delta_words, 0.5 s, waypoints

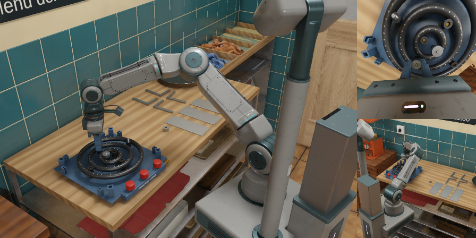R -291 770 1064, 0 100 0, 10 0 -99, 24. Base. Camera 845, 0 53 85, 100 0 0

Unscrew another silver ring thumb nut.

R right 0 cw 3 open 12 B500500500
